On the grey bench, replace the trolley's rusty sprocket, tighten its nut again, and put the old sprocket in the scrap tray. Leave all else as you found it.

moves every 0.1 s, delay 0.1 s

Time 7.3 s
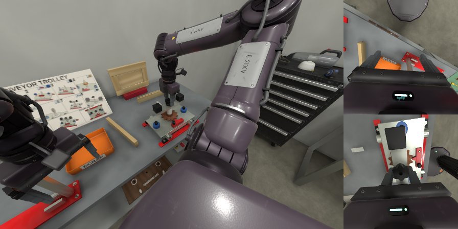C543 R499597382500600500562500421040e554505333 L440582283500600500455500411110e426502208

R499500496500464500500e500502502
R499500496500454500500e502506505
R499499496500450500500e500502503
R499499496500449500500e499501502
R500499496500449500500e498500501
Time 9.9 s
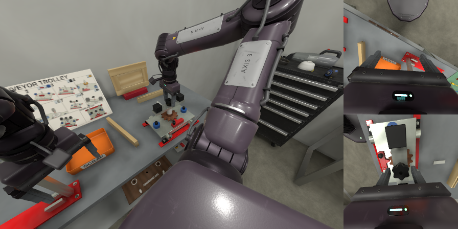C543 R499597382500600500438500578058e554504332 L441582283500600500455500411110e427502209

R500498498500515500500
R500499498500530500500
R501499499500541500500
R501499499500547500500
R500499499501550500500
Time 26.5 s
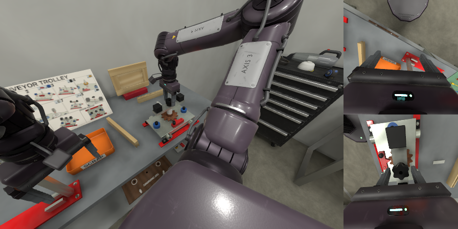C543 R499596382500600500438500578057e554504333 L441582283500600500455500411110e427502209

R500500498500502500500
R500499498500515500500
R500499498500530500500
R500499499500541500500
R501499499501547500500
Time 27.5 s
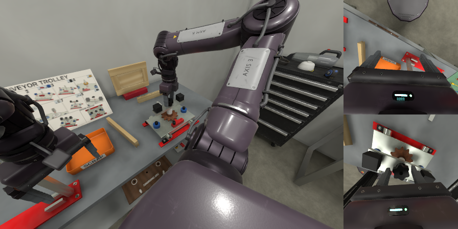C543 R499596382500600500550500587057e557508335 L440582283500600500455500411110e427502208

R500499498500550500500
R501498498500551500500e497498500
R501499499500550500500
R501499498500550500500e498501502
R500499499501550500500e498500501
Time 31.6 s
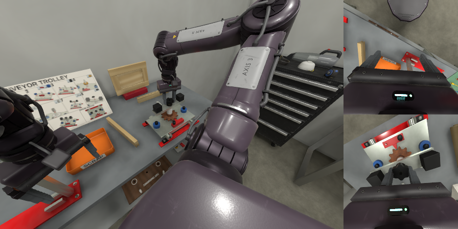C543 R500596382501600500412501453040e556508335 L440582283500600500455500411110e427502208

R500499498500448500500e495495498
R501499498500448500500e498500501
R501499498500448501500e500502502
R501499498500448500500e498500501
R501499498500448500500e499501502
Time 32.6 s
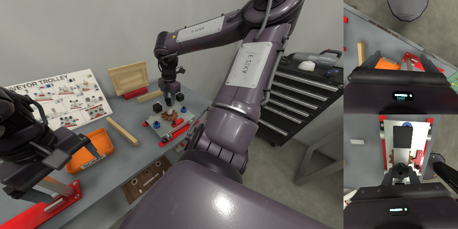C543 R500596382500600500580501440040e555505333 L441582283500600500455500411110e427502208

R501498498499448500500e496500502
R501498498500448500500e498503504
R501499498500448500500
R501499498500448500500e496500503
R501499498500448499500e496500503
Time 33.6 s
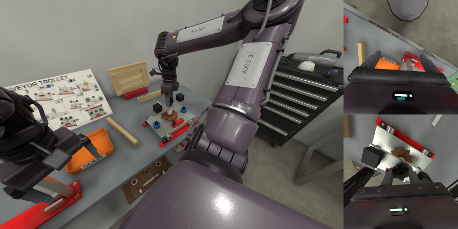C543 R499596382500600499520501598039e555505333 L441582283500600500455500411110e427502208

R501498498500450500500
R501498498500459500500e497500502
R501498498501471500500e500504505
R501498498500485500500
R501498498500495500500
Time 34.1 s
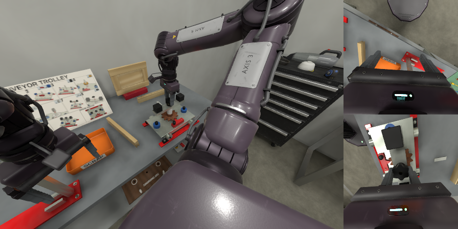C543 R499596382500600500441501581039e555505333 L441582283500600500455500411110e427502208

hold
hold
R500498498501501500518
hold
R501498498500500500500
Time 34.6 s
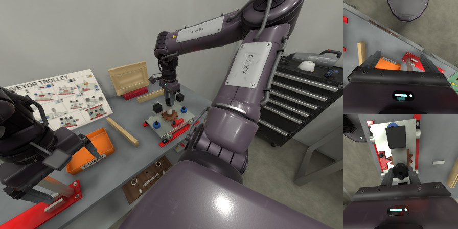C543 R499596382500600500438500578039e555505333 L441582283500600500455500411110e427502208

hold
hold
hold
R500500499501503500500
R500500499500515500500
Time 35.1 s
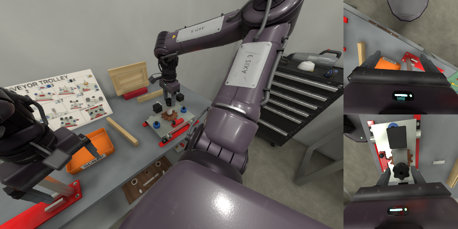C543 R499596382500600500438501578057e554504333 L440582283500600500455500411110e427502209

R500499499500529500500
R501499499500541500500
R501498499500548500500e502507505
R500499498500550500500e499503503
R500499498501550500500
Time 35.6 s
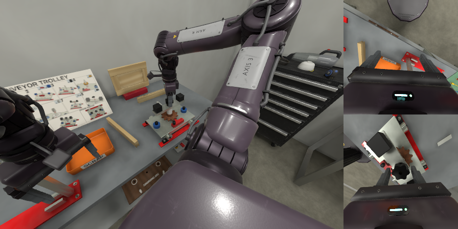C543 R499596382500600499493501600057e556508335 L441582283500600500455500411110e427502208

R501499498501550500500e498501502
R501499499500551500500e496498501
R501499498500551500500e496498501
R500499498500550500500e498501502
R501499498500550500500e497500501
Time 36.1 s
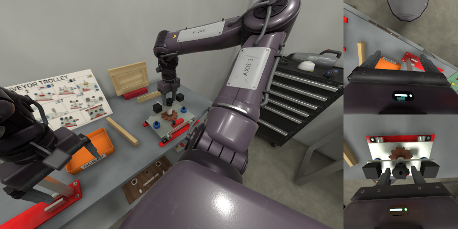C543 R499596382500600500579500561057e557508335 L440582283500600500455500411110e427502208

R501499499500550500500e498500501
R501499499500550500500e497499501
R500499499500551500500
R500499498500551500500e498501502
R500500498500550500500e498500501
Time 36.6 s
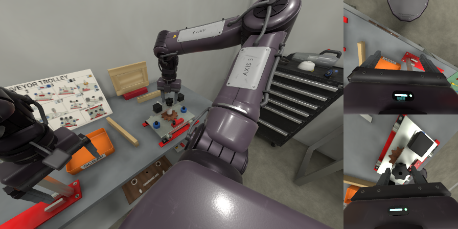C543 R499596383500600499595500469057e557509336 L441582283500600500455500411110e427502209

R501499498500550500500e497499501
R500499498500550500500e498501502
R501499498500550499500e496498501
R501499499500550500500e498501502
R500499499500550500500e497499501
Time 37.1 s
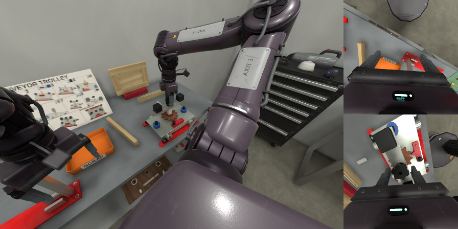C543 R500596382500600500528500404057e556508335 L440582283500600500455500411110e427502208

R500499499500550500500e498501502
R501499498500551500500e499501502
R501500498500551500500e499501502
R501500499500550500500e497500502
R500499499500549500500e498501502
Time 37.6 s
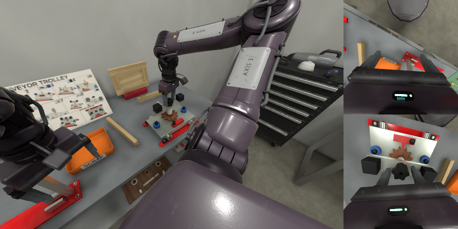C543 R500596382500600500436500424057e557508335 L440582283500600500455500411110e427502209

R500499498500544500500
R501499498500536500500
R501499499500520500500
R500498499500506500500
R500499498
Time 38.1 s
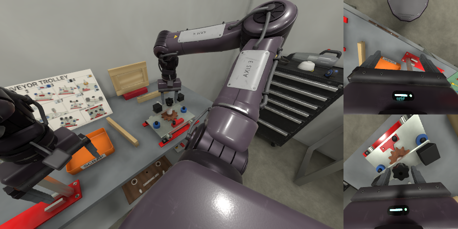C543 R499596382500600500401500485057e558511337 L440582283500600500455500411110e427502208

R501499498501500500460
R501499498501500500460
R501499498500500500460
hold
R500499499
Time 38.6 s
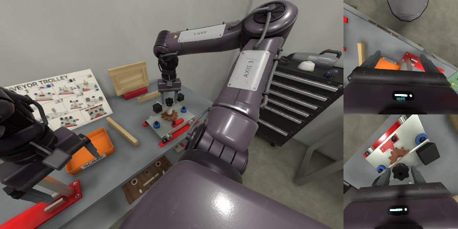C543 R500596382500600500401500486057e558511337 L440582283500600500455500411110e427502209

R500499499500499500460
R501499499500500500490
R501499499500500500490
R500499499500500500490
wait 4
R501499499500489500500e496495498
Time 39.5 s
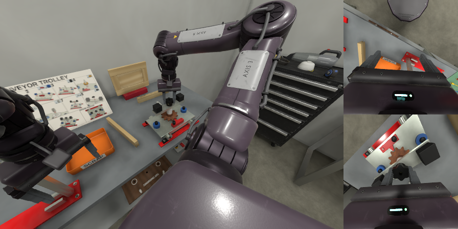C543 R499596382500600500401500485039e558511337 L440582283500600500455500411110e427502209

R500499499500476500500
R500499499500463500500
R500499499500452500500
R500499499500448500500e490486492
R500499498500448500500e493491495
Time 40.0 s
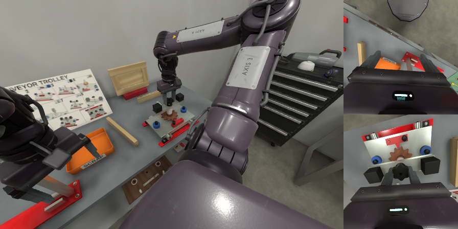C543 R499596382500600500423500437039e555507335 L440582283500600500455500411110e427502209

R500498498500448500500e497497499
R500498498500448500500e500502502
R500498498500448500500
R500498498500448500500e498500502
R500498498500447500500
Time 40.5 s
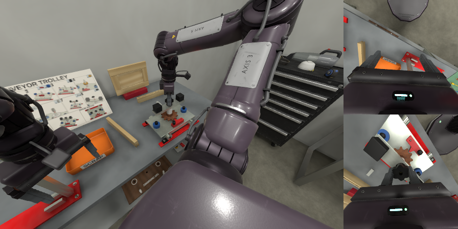C543 R499596382500600500512500401039e554504333 L440582283500600500455500411110e427502208

R500498498500447500500e498501502
R500498498500448500500e499502503
R500498497500449500500e499502503
R500498497500448500500e498500501
R500497497500448500500e498500501
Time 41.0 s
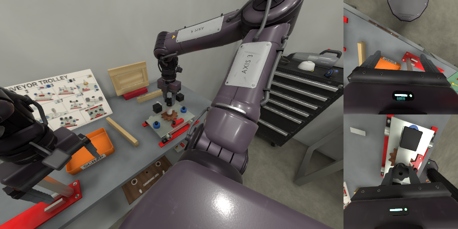C543 R499596382500600500590500457039e554505333 L440582283500600500455500411110e427502208

R500497497500448500500e497499501
R500497497500448500500e497500502
R500497497500448500500e499502503
R501498497500448500500e497501502
R501497497500448500500e497500502
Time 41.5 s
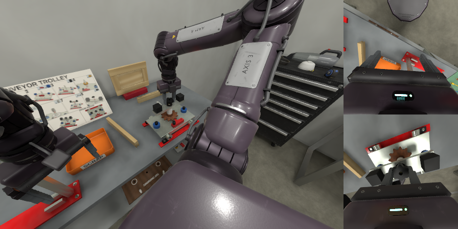C543 R499596382500600500584500554039e555505333 L440582283500600500455500411110e427502208

R501497498500448500500e496499502
R501497498500448500500e497500502
R501497498500448500500e496500501
R501498498500448500500e498502503
R501499498500450500500
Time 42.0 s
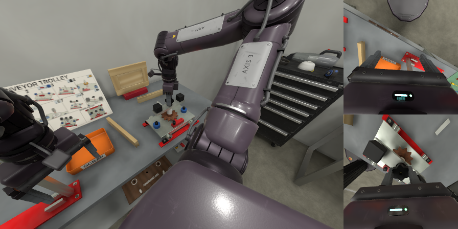C543 R499595382500600500499500600039e554504332 L441582283500600500455500411110e427502208

R500499498500459500500e494496499
R500499498500471500500
R501499498500485500500
hold
hold
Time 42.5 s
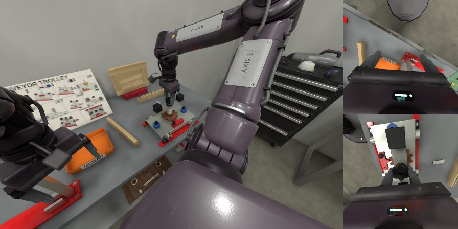C543 R499595382500600500438500579039e553503332 L441582283500600500455500411110e427502208

R501496498500500500500
R501495498e500503504
R500494499e501506506
R500495499e500505505
Re499503504
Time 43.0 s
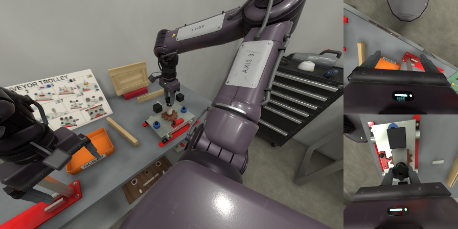C543 R499594382500600500438500578039e554504332 L441582283500600500455500411110e427502209

hold
hold
hold
R501489498
R502480498
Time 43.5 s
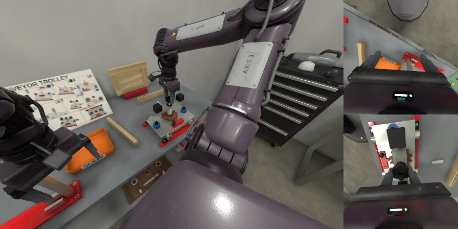C543 R499593382500600500438501578039e555504333 L440582283500600500455500411110e427502208

R501477498
R498479496
R486487488
R474495479
R469499474
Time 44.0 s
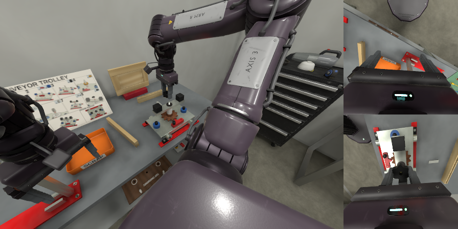C543 R495584379500600500438500578039e553500329 L440582283500600500455500411110e427502209

R468500472
R469499472
R470498473
R470498473
R469499472
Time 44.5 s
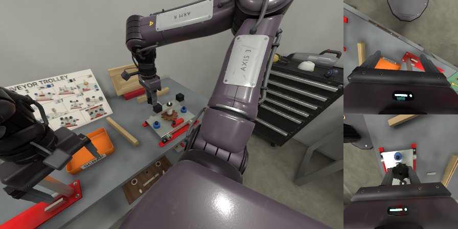C543 R477584364501600500438500578039e547499332 L441582283500600500455500411110e427502209

R468499471e479504511
R471503473e479507514
R483519484e485509514
R496535494e491513516
R502542499e493516517
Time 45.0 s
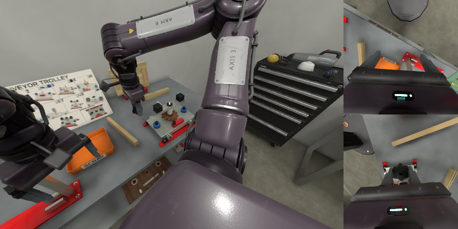C543 R464590352501600500438501578039e538501337 L441582283500600500455500411110e427502209

R502542500e491516515
R501541499e489516514
R501541498
R500541498
R500539499
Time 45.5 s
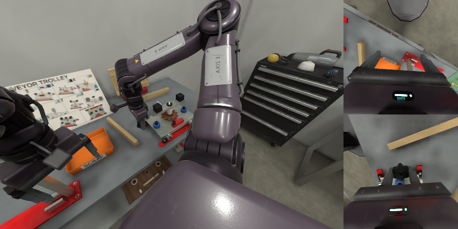C543 R464614352501600500438501578039e533510345 L441582283500600500455500411110e427502209

R500531500
R499523500
R500520499
R501518498
R500510499
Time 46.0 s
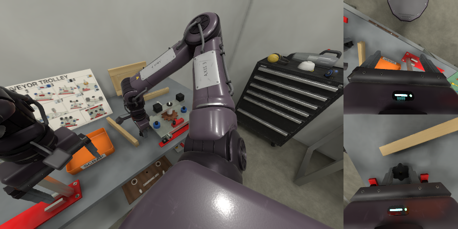C543 R464630353500600500438500578039e526516349 L441582283500600500455500411110e427502209

R500502499
hold
hold
R501500499
R501502499
R500504499
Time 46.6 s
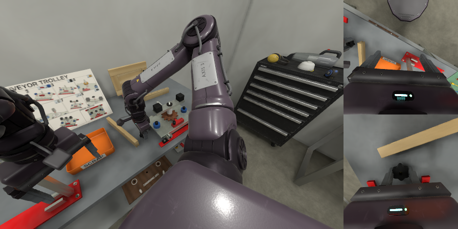C543 R464632353500600500438500578039e525517350 L441582283500600500455500411110e427502209

R500503499
R500501499
hold
hold
R501499498500500500516
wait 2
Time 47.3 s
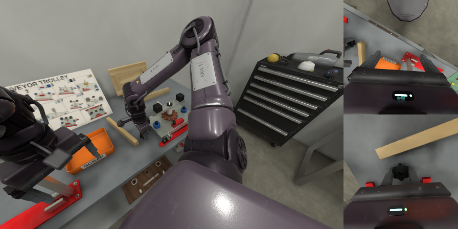C543 R464634353500600500438500578039e524518350 L441582283500600500455500411110e427502209

hold
hold
hold
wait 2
R501484499
R501469499
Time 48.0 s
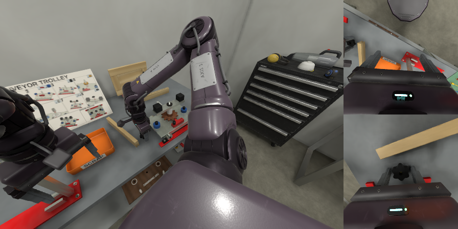C543 R464634353500600500438500578055e524518350 L441582283500600500455500411110e427502209

R501462499
R502461499
R501461499
R500461498
R500459498e507488490
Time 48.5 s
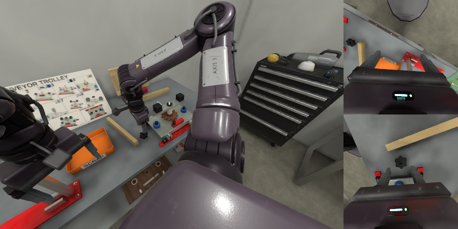C543 R464614353500600500438500578055e532510345 L441582283500600500455500411110e427502209

R501458498500500499503
R501457498
R502459500
R513465510
R526474521
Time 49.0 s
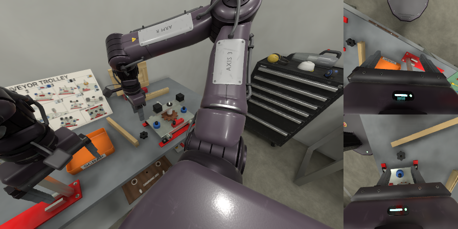C543 R464591353500600500438500578056e537503338 L441582283500600500455500411110e427502209

R534485527
R537494528500499500500
R537498528
R536500527
R536500526501499499500e509496490
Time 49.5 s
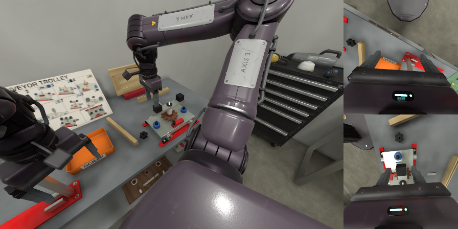C543 R480584366500600499437501578058e549503334 L441582283500600500455500411110e427502209

R535502525e505494489
R530509520
R522518515
R512520508
R504517501
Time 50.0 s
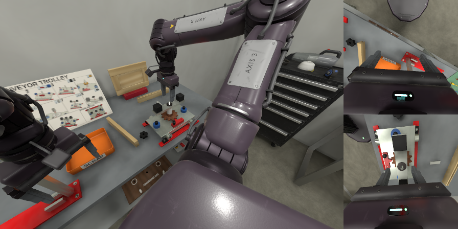C543 R498588381500600500436501577058e555503332 L440582283500600500455500411110e427502209

R501514498
R500514499
R500515499
R500514499
R500511499
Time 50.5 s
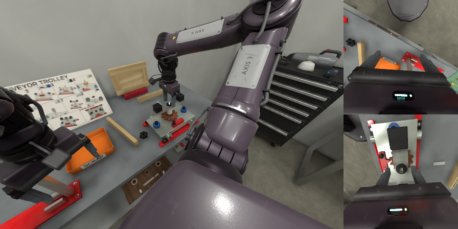C543 R499598382501600500436501577058e555507335 L440582283500600500455500411110e427502209

R501508499
hold
hold
hold
hold
